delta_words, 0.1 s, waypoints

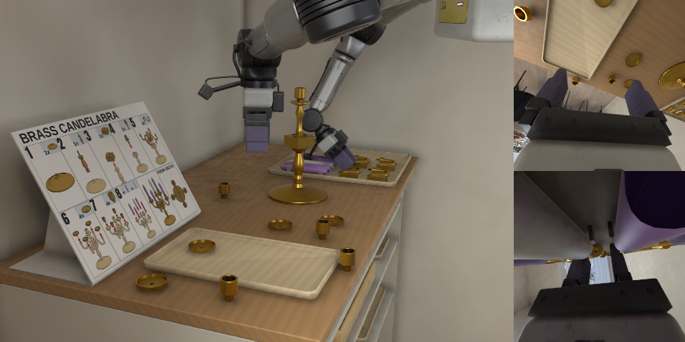R 285 431 1693, 65 71 -26, 37 0 93, 34. L 4 229 1072, 0 100 0, 6 0 100, 94. Base. Camera 1321, 0 26 97, 100 -1 0

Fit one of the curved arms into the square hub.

R right 0 tipaway 0 close 34 L down 1 B500500500
